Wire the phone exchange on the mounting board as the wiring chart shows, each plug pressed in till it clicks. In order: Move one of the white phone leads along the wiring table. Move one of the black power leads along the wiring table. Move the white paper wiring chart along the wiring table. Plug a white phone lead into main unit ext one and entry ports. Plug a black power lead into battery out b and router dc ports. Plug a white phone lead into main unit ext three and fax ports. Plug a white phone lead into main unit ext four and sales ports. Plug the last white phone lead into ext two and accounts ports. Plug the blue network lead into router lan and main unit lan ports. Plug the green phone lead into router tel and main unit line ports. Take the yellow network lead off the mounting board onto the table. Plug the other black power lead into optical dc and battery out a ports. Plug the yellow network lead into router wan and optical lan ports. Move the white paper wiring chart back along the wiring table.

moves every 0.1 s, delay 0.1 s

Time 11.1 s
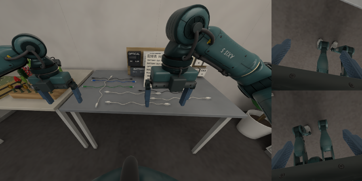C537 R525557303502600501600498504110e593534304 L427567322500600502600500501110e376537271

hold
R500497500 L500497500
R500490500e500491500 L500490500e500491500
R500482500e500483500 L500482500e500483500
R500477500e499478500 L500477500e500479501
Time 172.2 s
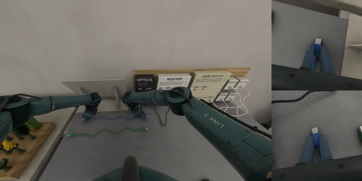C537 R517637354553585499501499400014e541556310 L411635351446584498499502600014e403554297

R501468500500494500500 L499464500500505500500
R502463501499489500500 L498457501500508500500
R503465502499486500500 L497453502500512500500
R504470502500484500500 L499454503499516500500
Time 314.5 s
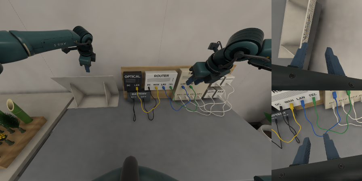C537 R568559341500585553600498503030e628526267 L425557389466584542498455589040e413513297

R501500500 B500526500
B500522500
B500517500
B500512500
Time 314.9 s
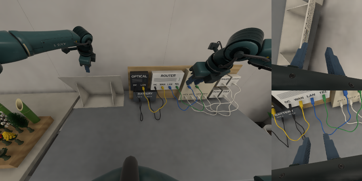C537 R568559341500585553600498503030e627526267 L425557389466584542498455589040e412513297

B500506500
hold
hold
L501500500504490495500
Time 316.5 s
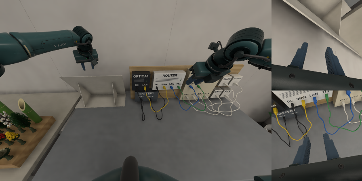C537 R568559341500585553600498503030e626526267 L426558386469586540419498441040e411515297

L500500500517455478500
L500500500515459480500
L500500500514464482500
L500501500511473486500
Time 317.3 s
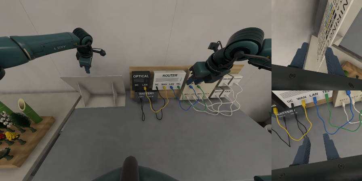C537 R568559341500585553600498503030e626526267 L427561386471585543502545411040e409517297

L502529496e496507500
L501529502
L500526507
L499522508
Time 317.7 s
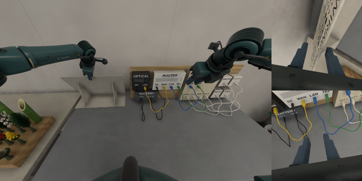C537 R568559341500585553600498503030e626526267 L428573385470586543503545411040e407520297

L499516506
L500508503
hold
L500500500
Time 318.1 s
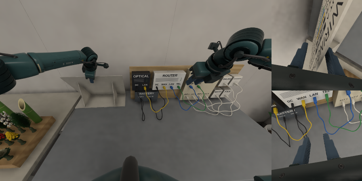C537 R568559341500585553600498503030e626526267 L427579387470586542502545411040e409524299

hold
L500500500500500500460
hold
hold
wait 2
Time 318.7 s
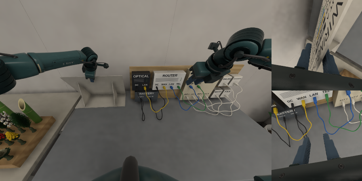C537 R568559341500585553600498503030e626526267 L428579387470586542502545411020e409524299

hold
L500500500
hold
L500498499
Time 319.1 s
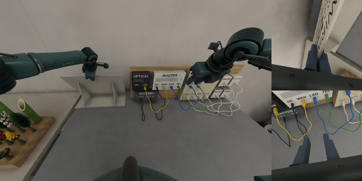C537 R568559341500585553600498503030e626526267 L428579387470586542502545411003e409524299

L500489493
L501480484
L502481469
L502488455
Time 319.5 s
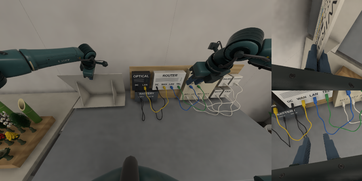C537 R568559341500585553600498503030e626526267 L428574382470586542502545411003e406522297

L502494448500501500500
L503497448500502500500e471491473
L503499457500507500500e474495474
L502500468500512500500e476499475
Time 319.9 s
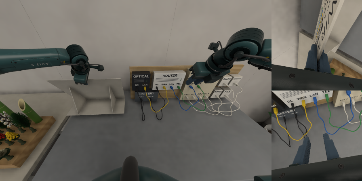C537 R568559341500585553600498503030e626526267 L429572360472585544500545411003e393518286

L502501481500516500500
L503500491500518500500
L503499496500518500500
L503499496501518500500
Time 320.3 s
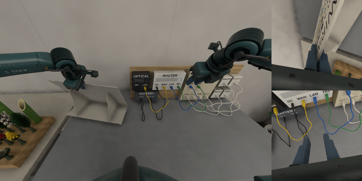C537 R568559341500585553600498503030e626526267 L429572353484586549477545413003e384518277

L503500495501518500500
L503500495501517500500
L503500495500517500500
L503499495500518500500
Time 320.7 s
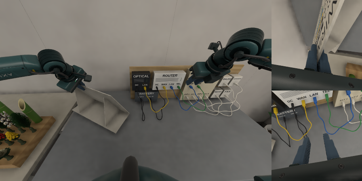C537 R568559341500585553600498503030e626526267 L430572351498586552455545423003e379522272

L503499495501518500500
L502499495501518500500
L502499494501518500500
L503499494501517500500e494503489
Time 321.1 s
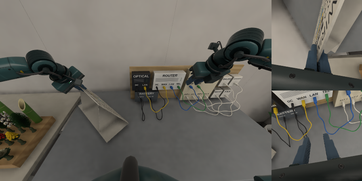C537 R568559341500585553600498503030e626526267 L431572348512586550435545439003e375525266

L503500494501517500500e495501490
L503499494500518500500e496504493
L502499494500518499500e497506495
L502500494501518499500
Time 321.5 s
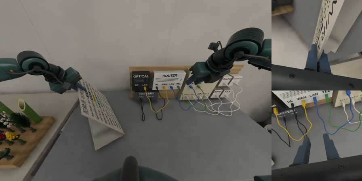C537 R568559341500585553600498503030e626526267 L432572346526586545420545459003e373526263

L502499493501518500500
L502499493501518500500
L502499493501517500500
L502500493500517500500
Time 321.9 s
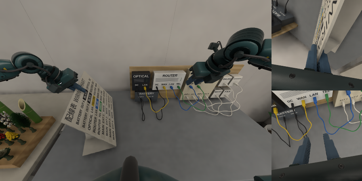C537 R568559341500585553600498503030e626526267 L432572343537585536413545483003e372529261

L503499493500518500500
L504499493500518500500
L504499494501518499500
L505499494501518499500
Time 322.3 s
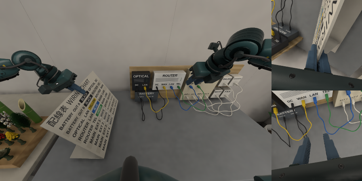C537 R568559341500585553600498503030e626526267 L433572340545586524411545508003e372530261

L505499494500518500500
L506499495500518500500
L506500495500518500500
L505500494500518500500e505497509
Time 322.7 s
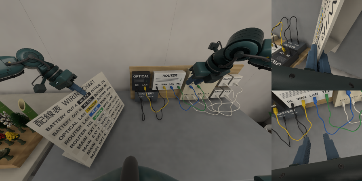C537 R568559341500585553600498503030e626526267 L436572338551586511417545533003e373531265

L504499493500517499500
L504499494500517499500
L504499494500518500500
L504499494500518500500
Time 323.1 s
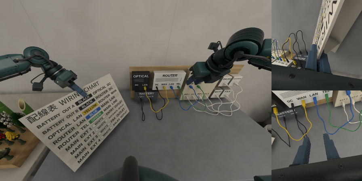C537 R568559341500585553600498503030e626526267 L437572336552585496429545554003e376530269

L504499494500518499500
L503499494500518499500
L504499494500518500500
L504499495500518500500
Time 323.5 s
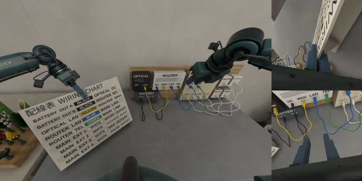C537 R568559341500585553600498503030e626526267 L439572334549585482447545572003e379530275

L503500495500518500500
L503500494500517499500
L503500494499517499500e509496510
L503499494499518500500
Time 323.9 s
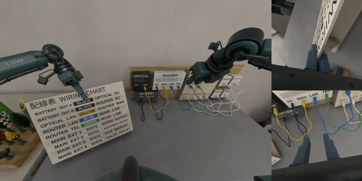C537 R568559341500585553600498503030e626526267 L441572332542585470469545584003e383530280

L503499495500518500500
L503500495500518500500
L507499491500518500500
L514499485500516500500
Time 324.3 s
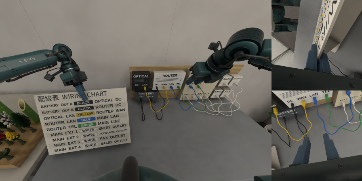C537 R568559341500585553600498503030e626526267 L442572329532586459494545589003e387529285

L526499476499510500500
L537499469499505500500
L541499469
L539498472e506493504
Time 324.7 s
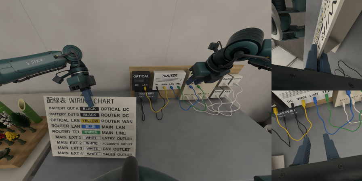C537 R568559341500585553600498503030e626526267 L455572319526586455506545589003e389529287

L531498477e506493504
L522498482
L512499490
hold
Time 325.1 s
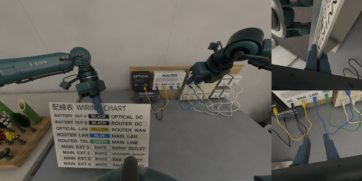C537 R568559341500585553600498503030e626526267 L467572309526586455506545589003e392527288

hold
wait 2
B500498500
B500495500
B501492500
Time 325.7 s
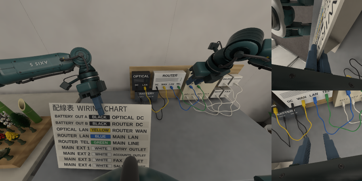C537 R568559341500585553600498503030e626526267 L467572309526586455506545589003e392527288

B501489500
B501487500
B501484500
B501482500
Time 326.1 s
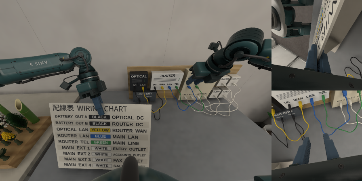C537 R568559341500585553600498503030e626526267 L467572309526586455506545589003e392527288

B501479500
B502477500
B502475500
B502473501
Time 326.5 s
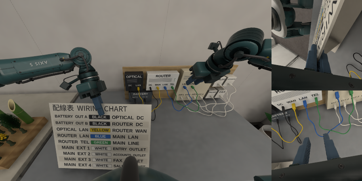C537 R568559341500585553600498503030e626526267 L467572309526586455506545589003e392527288

B502471501
B502469500
B502467500
B502466500
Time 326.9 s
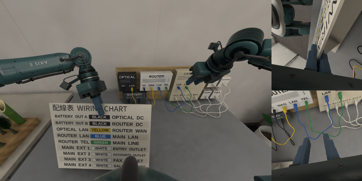C537 R568559341500585553600498503030e626526267 L467572309526586455506545589003e392527288

B503465500
B503463500
B503462500
B502462500
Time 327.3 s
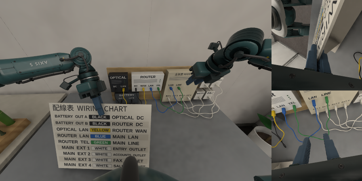C537 R568559341500585553600498503030e626526267 L467572309526586455506545589003e392527288

B502462501
B503461501
B503460500
B503460500
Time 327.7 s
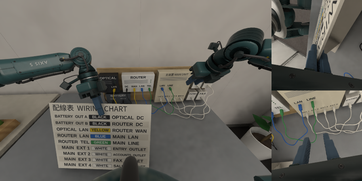C537 R568559341500585553600498503030e626526267 L467572309526586455506545589003e392527288

B503461500
B503461500
B502462500
B502462501
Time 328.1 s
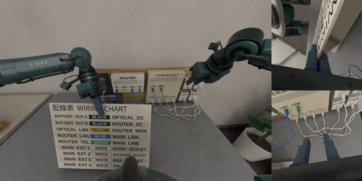C537 R568559341500585553600498503030e626526267 L467572309526586455506545589003e392527288

B503463501
B503464500
B502465500
B502467500
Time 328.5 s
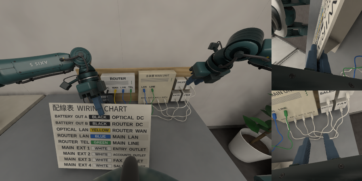C537 R568559341500585553600498503030e626526267 L467572309526586455506545589003e392527288

B502469500
B502470500
B502472500
B502474500
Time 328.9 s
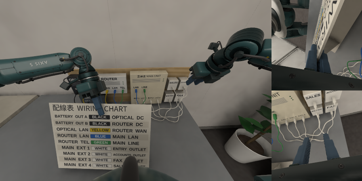C537 R568559341500585553600498503030e626526267 L467572309526586455506545589003e392527288

B502476500
B502478501
B501480501
B501483500
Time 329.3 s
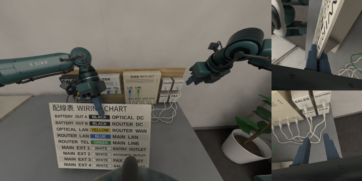C537 R568559341500585553600498503030e626526267 L467572309526586455506545589003e392527288

B501486500
B501488500
B501491500
B501493500
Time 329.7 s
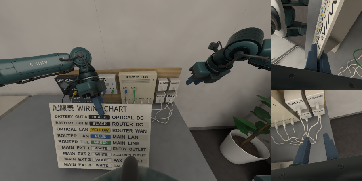C537 R568559341500585553600498503030e626526267 L467572309526586455506545589003e392527288

hold
hold
hold
L500506499
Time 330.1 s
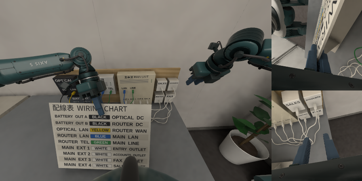C537 R568559341500585553600498503030e626526267 L467572309526586455506545589003e392527288

L501513498500501500500
L501514498
L500511501
L499505508499500500500
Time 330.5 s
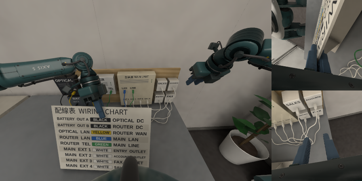C537 R568559341500585553600498503030e626526267 L467577308526586455506545589003e392529288

L499501515
L499499519
L499499520
L500499521
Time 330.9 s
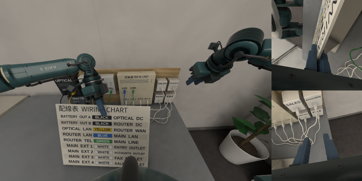C537 R568559341500585553600498503030e626526267 L467578314525585455507545589003e394530291

L500500521
L500500521
L499499521
L499499521
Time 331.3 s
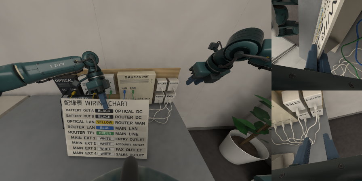C537 R568559341500585553600498503030e626526267 L467578323526585454506546589003e399531295

L499500520e512498507
L499500520e513497507
L499499521
L498499522
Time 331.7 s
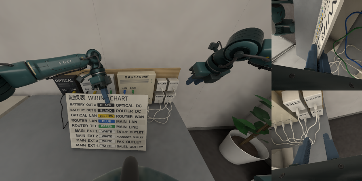C537 R568559341500585553600498503030e626526267 L467578332526585455506545589003e405530298

L499499522
L500499521
L500499521
L499500519
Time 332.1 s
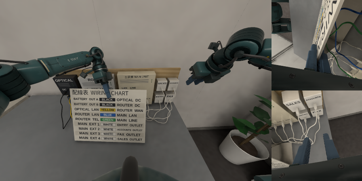C537 R568559341500585553600498503030e626526267 L466578342525585454507546589003e412531302

L499501515
L499501508
hold
L499500500501500499500
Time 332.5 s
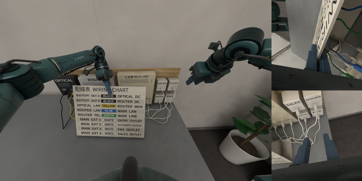C537 R568559341500585553600498503030e626526267 L466578348525585454506546589003e419532305

hold
hold
hold
L500499503
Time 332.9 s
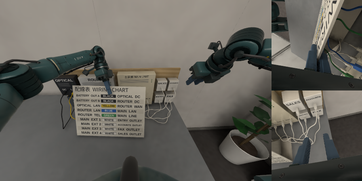C537 R568559341500585553600498503030e626526267 L466578348525586455506545589003e418532304

L500498505
L501499506
L500500506
L500501505
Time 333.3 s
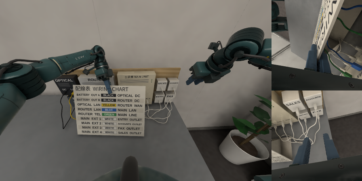C537 R568559341500585553600498503030e626526267 L466578350526585455506545589003e420532305

L500501503
L500501502
hold
hold
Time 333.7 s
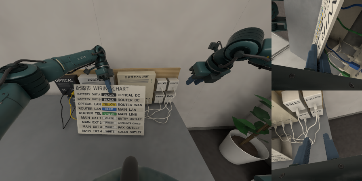C537 R568559341500585553600498503030e626526267 L466578351525586455506545589003e423532306

hold
L500500500500500499537
hold
hold
hold
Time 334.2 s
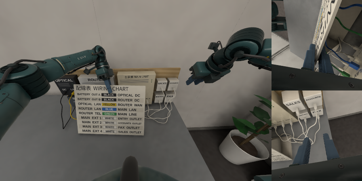C537 R568559341500585553600498503030e626526267 L466578351525586455506545589014e423532306

hold
hold
hold
hold
